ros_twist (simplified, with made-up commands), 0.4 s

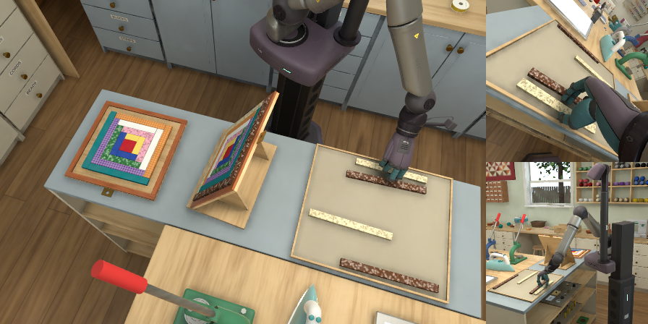R 148 531 908, 0 0 -100, 89 46 0, 25, tips 15 27 125, 24 67 125, 6 67 125, -10 41 66, -22 39 60. Base. Camera 819 525 1894, -33 -31 -89, -70 72 1

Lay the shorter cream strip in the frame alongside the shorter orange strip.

twist: {linear: {x: 0.000, y: 0.000, z: 0.000}, angular: {x: 0.00, y: 0.00, z: 0.00}}
gripper: {position: 0.021}
thumb: {thumb_x: 0.000, thumb_y: 0.000, thumb_z: 0.000}
index: {index_x: 0.001, index_y: -0.010, index_z: 0.001}
middle: {middle_x: 0.000, middle_y: -0.012, middle_z: 0.000}
ring: {ring_x: 0.000, ring_y: 0.000, ring_z: 0.000}
little: {little_x: 0.000, little_y: 0.000, little_z: 0.000}
cmd_vel: {linear: {x: 0.000, y: 0.000}, angular: {z: 0.000}}
